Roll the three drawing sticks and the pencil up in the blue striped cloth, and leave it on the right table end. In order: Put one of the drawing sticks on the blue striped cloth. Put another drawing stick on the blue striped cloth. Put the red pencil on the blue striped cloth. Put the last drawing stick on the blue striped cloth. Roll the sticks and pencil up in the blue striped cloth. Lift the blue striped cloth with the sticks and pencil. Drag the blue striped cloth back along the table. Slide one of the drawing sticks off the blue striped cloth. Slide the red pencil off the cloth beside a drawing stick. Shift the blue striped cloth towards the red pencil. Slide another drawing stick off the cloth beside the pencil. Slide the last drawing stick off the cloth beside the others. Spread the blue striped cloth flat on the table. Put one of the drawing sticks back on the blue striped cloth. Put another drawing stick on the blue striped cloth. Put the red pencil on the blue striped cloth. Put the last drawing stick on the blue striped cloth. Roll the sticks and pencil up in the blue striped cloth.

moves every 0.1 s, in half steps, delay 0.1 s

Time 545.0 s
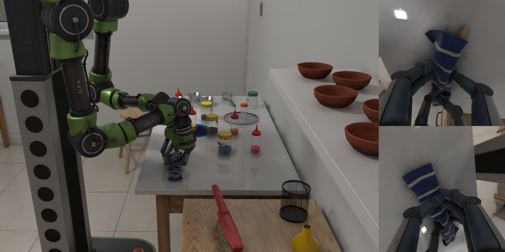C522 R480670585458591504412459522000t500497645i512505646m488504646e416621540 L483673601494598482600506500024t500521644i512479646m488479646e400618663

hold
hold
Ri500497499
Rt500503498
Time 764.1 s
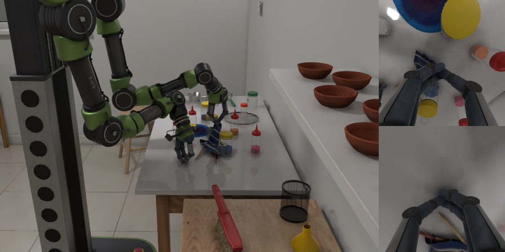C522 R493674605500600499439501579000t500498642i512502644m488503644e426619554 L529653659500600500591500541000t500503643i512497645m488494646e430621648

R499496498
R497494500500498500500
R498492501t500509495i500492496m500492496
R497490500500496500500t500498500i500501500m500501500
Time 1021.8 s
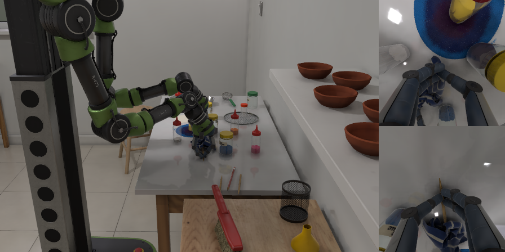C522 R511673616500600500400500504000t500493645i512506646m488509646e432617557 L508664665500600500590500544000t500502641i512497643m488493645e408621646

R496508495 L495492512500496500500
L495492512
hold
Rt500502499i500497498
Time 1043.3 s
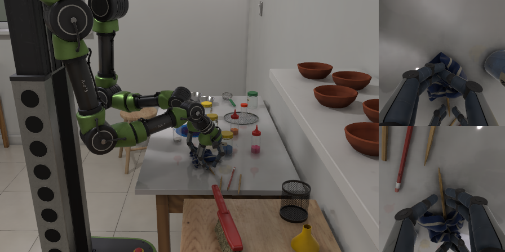C522 R517671589500600500404500472014t500484645i512515647m488515646e424620544 L506670619500600500600500509000t500502641i512497643m488493645e410621652

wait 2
R498502501
R498506501
R500508500
R499508498
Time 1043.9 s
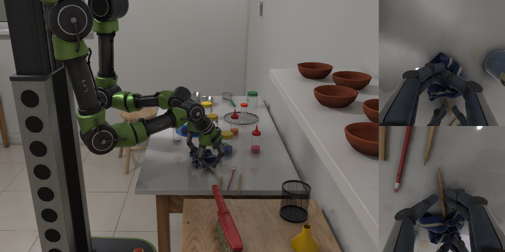C522 R517672589500600500404500472014t500484645i512515647m488515646e424620544 L506670619500600500600500509000t500502641i512497643m488493645e410621652

R499506498
R497506500
R498508501
R498508501
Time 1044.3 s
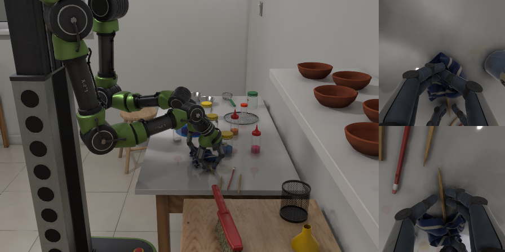C522 R517673589500600500404500472014t500484645i512515647m488515646e424620544 L506670619500600500600500509000t500502641i512497643m488493645e410621652

R497498500
R497498500
hold
hold
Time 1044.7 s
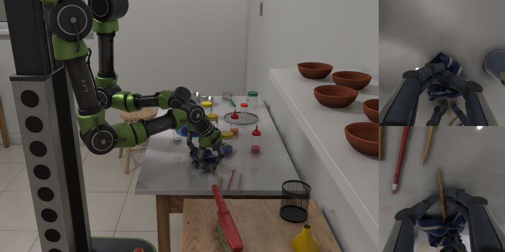C522 R517673589500600500404500472014t500484645i512515647m488515646e424620544 L506670619500600500600500509000t500502641i512497643m488493645e410621652

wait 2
Rt500501500i500498500m500499500
Rt500505500i500495500m500496500
Ri500495500
Rt500505500i500495500m500495500
Rt500505500i500495500m500495500
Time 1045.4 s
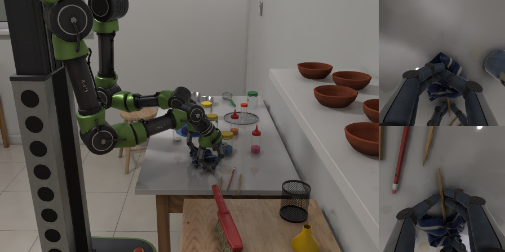C522 R517673589500600500404500472008t500487645i512512647m488512646e424620544 L506670619500600500600500509000t500502641i512497643m488493645e410621652

Rt500505500i500495500m500495500
R497502500t500502500i500495500m500495500
Rt500502499i500498499m500499499
R499504498
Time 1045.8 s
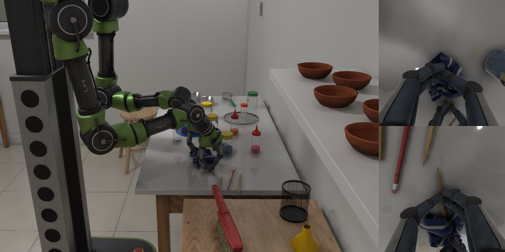C522 R517673589500600500404500472000t500491646i512508647m488508647e424620544 L506670619500600500600500509000t500502641i512497643m488493645e410621652

hold
hold
R497502500t500502499m500499500
hold
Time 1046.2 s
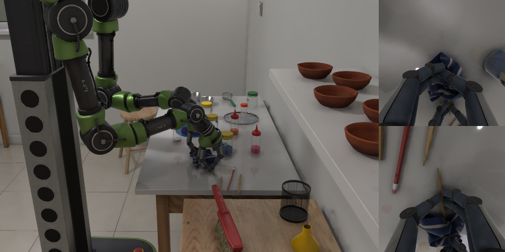C522 R517673589500600500404500472000t500491645i512508647m488509646e424620544 L506670619500600500600500509000t500502641i512497643m488493645e410621652

hold
hold
hold
hold
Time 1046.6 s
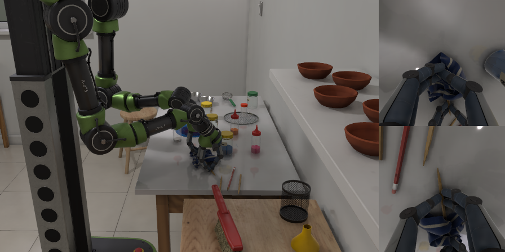C522 R517673589500600500404500472000t500491645i512508647m488509647e424620544 L506670619500600500600500509000t500502641i512497643m488493645e410621652

R499504498t500504498i500496498m500496498
R499506498
R499508498
R497510500
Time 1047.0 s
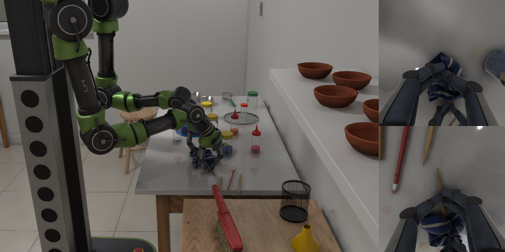C522 R517673589500600500404500472000t500492644i512507646m488508646e424620544 L506670619500600500600500509000t500502641i512497643m488493645e410621652

Ri500498500m500496499
R496510498
hold
hold
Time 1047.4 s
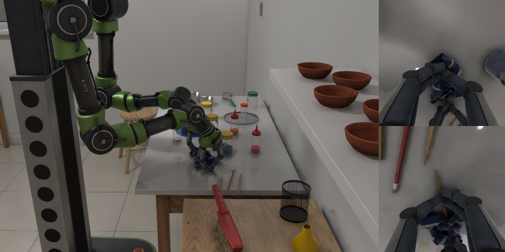C522 R517673589501600500404501472000t500493644i512506646m488508646e424620544 L506670619500600500600500509000t500502641i512497643m488493645e410621652

hold
hold
hold
hold
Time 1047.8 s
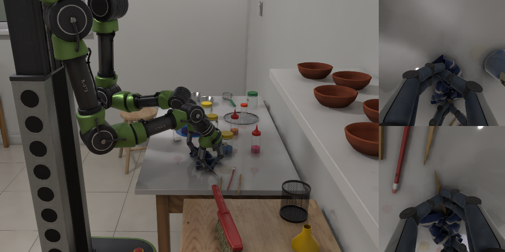C522 R517673589501600500404501472000t500493643i512506646m488508646e424620544 L506670619500600500600500509000t500502641i512497643m488493645e410621652

hold
hold
L498500501
L498500504
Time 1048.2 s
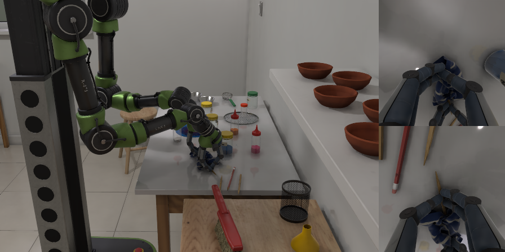C522 R517673589501600500404501472000t500493643i512506646m488508646e424620544 L506670619500600500600500509000t500502641i512497643m488493645e410621652

L498500510500498500500
L497498513
L496500514500498500500
L496500514500498500500
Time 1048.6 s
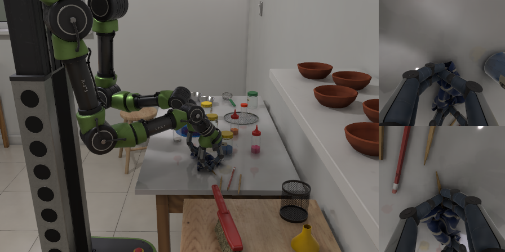C522 R517673589501600500404501472000t500493643i512506646m488508646e424620544 L506670621500600500600500510000t500502641i512497643m488493645e409621653

L496500514
L496498514500498500500
L496498514502498499500
L496498514502496499500
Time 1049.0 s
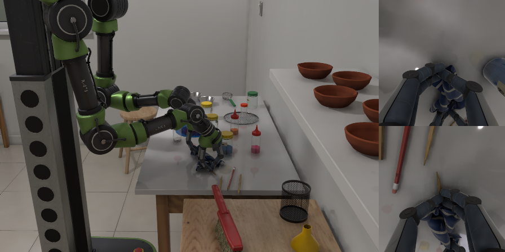C522 R517673589501600500404501472000t500493643i512506646m488507646e424620544 L506670623500600499599500511000t500502641i512497643m488493645e408620653

L496498514
L496500514
L496500514500498500500
L497500515
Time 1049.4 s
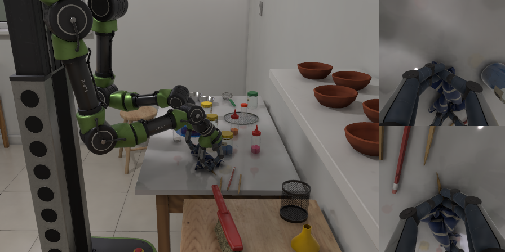C522 R517673589501600500404501472000t500493643i512506646m488507646e424620544 L505670626500600500599500513000t500502641i512497643m488493645e407620653

L497498515500498500500
L497498515500498500500
L497498515
L497500513500498500500
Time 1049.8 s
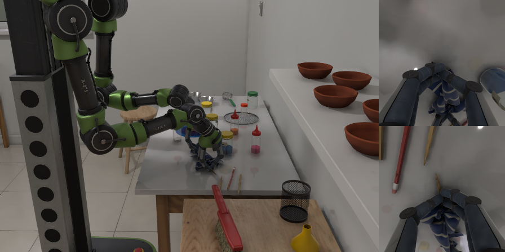C522 R517673589501600500404501472000t500493643i512506646m488508646e424620544 L505670628500600500599500514000t500502641i512497643m488493645e405620653

L497500513500496500500
L497500515
L497500515
L497500515500498500500
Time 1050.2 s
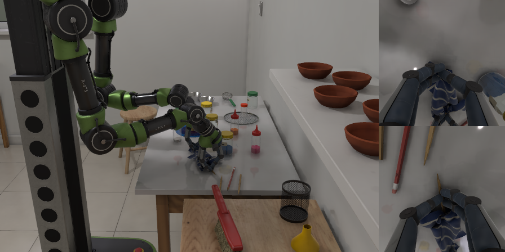C522 R517673589501600500404501472000t500493643i512506646m488507646e424620544 L504670631500600500599500516000t500502641i512497643m488493645e404620653

L496500514
L497500515502498499500
L497500515502498499500
L499498514
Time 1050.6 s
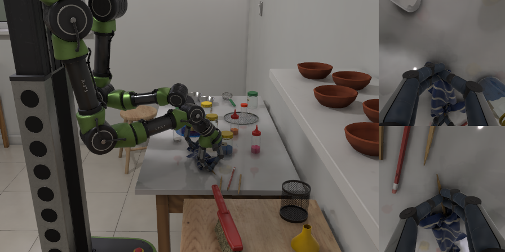C522 R517673589501600500404501472000t500493643i512506646m488508646e424620544 L504670633500600500599500517000t500502641i512497643m488493645e403620652

L499498514500496500500
L499498514
L499500514
L500500513500498500500
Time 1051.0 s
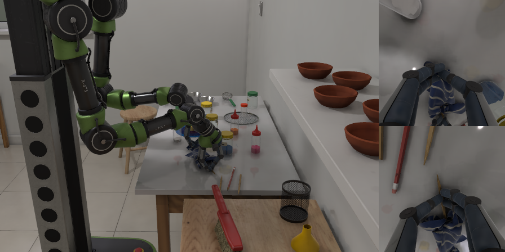C522 R517673589501600500404501472000t500493643i512506646m488508646e424620544 L504670636500600500598500518000t500502641i512497643m488493645e402620652

L500498513500498500500
L499498514500496500500
L499498514
L499498514500496500500
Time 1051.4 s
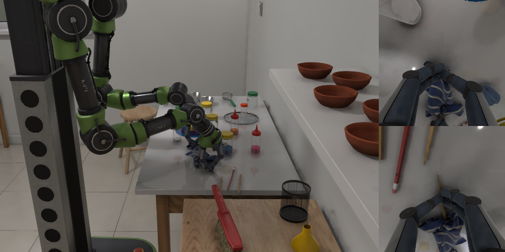C522 R517673589501600500404501472000t500493643i512506646m488507646e424620544 L504670638500600500598500520000t500502641i512497643m488493645e402619652

L500498513
L500498513500496500500
L499498514
L499498514502496499500
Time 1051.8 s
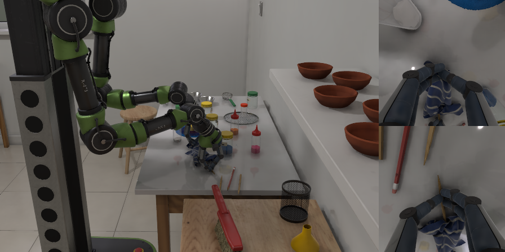C522 R517673589501600500404501472000t500493643i512506646m488507646e424620544 L504670641500600499598500522000t500502641i512497643m488493645e402619651

L499498514
L501500514501496502500
L500500516
L500500516500496500500
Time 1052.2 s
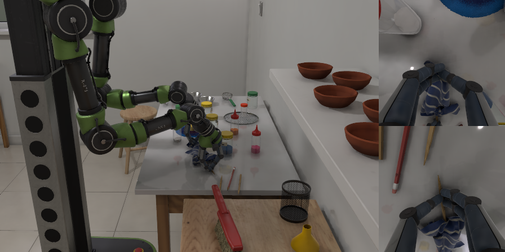C522 R517673589501600500404501472000t500493643i512506646m488507646e424620544 L504669643501600500597499524000t500502641i512497643m488493645e401619650

L499498514
L500498516502496499500
L500498516
L500498516500496500500
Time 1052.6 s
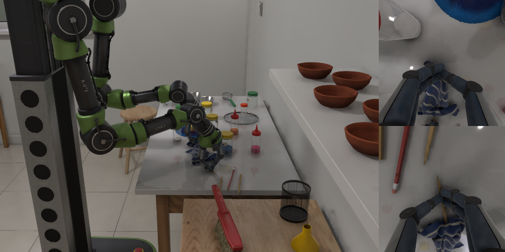C522 R517673589501600500404501472000t500493643i512506646m488508646e424620544 L504669646500600500597500526000t500502641i512497643m488493645e401619650

L500498513
L500498513500496500500
L500498513
L500498513500496500500
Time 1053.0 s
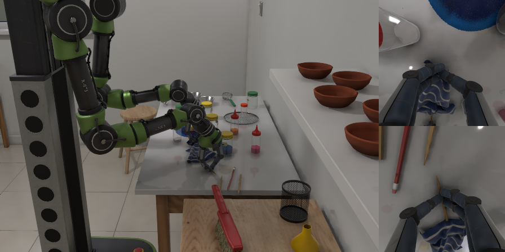C522 R517673589501600500404501472000t500493643i512506646m488508646e424620544 L504669648500600500596500528000t500502641i512497643m488493645e401619649

L500498513
L500498513
L500498513500498500500
L500498513500496500500
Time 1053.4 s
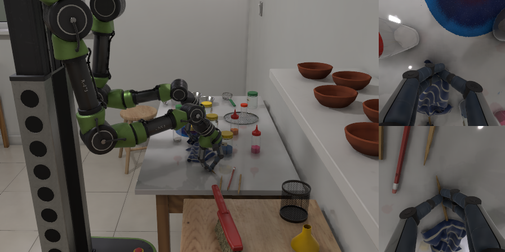C522 R517673589501600500404501472000t500493643i512506646m488508646e424620544 L504669651500600500596500529000t500502641i512497643m488493645e401619649

L500498513
L500498516500496500500
L500498516
L500498513502496499500
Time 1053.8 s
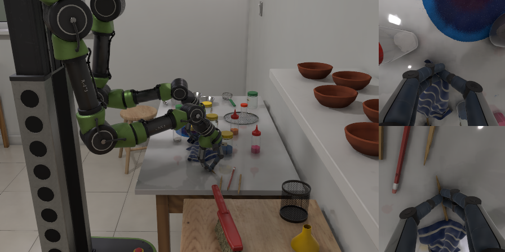C522 R517673589501600500404501472000t500493643i512506646m488508646e424620544 L505669653500600500595500531000t500502641i512497643m488493645e402619648

L500500510
L499500508
hold
hold
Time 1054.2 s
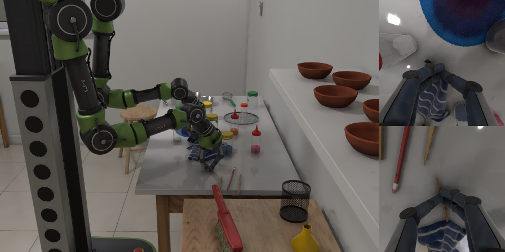C522 R517673589501600500404501472000t500493643i512506646m488508646e424620544 L505669655501600500594499533000t500502641i512497643m488493645e402620647

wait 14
L500498503500498500500
L501496507500496500500
L500494513
L501494514500496500500
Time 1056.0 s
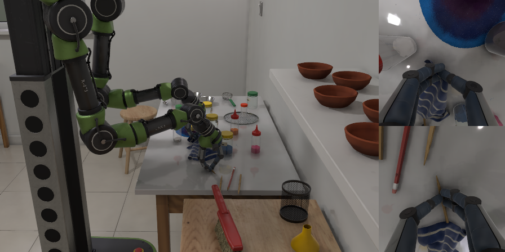C522 R517673589501600500404501472000t500493643i512506646m488508646e424620544 L505669656501600500594499534000t500502641i512497643m488493645e402620647

L501494514500496500500
L500494513500494500500
L500494513
L500494513500496500500
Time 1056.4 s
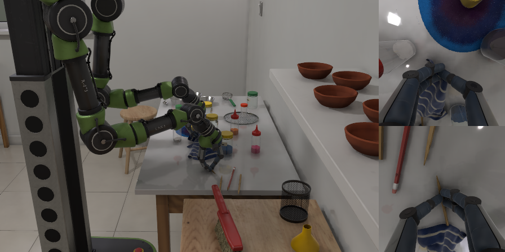C522 R517673589501600500404501472000t500493643i512506646m488508646e424620544 L505668659501600500593499536000t500502641i512497643m488493645e403620647

L500494513500496500500
L500494513500494500500
L502494512501494502500
L502494512
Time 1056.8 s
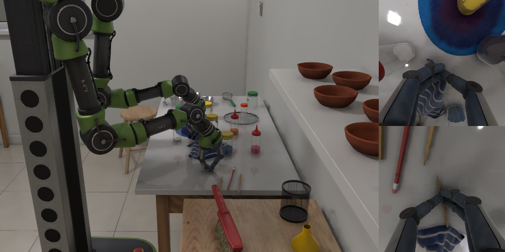C522 R517673589501600500404501472000t500493643i512506646m488508646e424620544 L505667661501600500592499539000t500502641i512497643m488493645e403620646

L500494513500496500500
Ri500498499m500498500 L500494513500496500500
L501494514500494500500
L502494512
